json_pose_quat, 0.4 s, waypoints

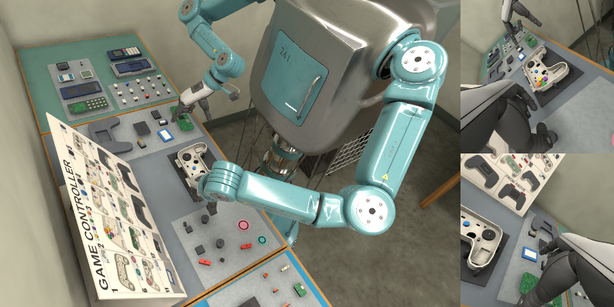R 329 -161 69, 0 1 -100, 95 -31 0, 72, tips 15 -12 123, 15 105 124, 6 44 74. L 435 126 46, -1 17 -99, -4 98 17, 15, tips 17 -25 107, 18 -68 108, 6 -43 74. Base. Camera 687 462 756, -44 -49 -76, -84 52 15
{"right": {"position": [0.329, -0.161, 0.069], "rotation": [0.003, -0.810, -0.587, -0.003], "gripper": 0.072, "thumb": [0.015, -0.012, 0.123], "index": [0.015, 0.105, 0.124], "middle": [0.006, 0.044, 0.074]}, "left": {"position": [0.435, 0.126, 0.046], "rotation": [0.002, 0.022, -0.996, -0.085], "gripper": 0.015, "thumb": [0.017, -0.025, 0.107], "index": [0.018, -0.068, 0.108], "middle": [0.006, -0.043, 0.074]}, "base": [0.000, 0.000, 0.000]}

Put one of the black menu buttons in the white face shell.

{"right": {"index": [0.015, 0.106, 0.124]}, "left": {"position": [0.459, 0.242, 0.042], "rotation": [0.002, 0.254, -0.967, -0.013]}}
